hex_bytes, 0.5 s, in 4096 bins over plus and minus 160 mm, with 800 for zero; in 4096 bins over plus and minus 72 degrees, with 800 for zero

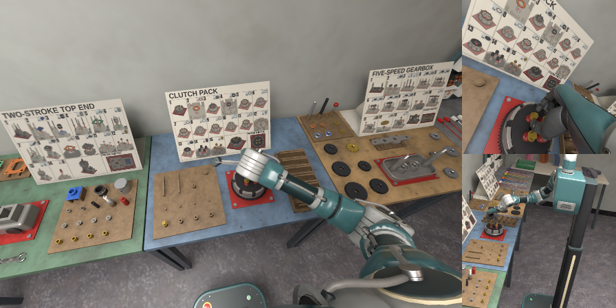R 51 625 395, 0 100 1, 10 -1 99, 9, tips 15 30 124, 15 64 126, 6 43 74, -10 41 66, -22 39 60. Base. Head -11 53. Camera 1528, 0 80 60, 100 0 0

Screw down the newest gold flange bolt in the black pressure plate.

8047F580B80980578DFFF8048617FF81B778802800800800800800800800800800800800800800800
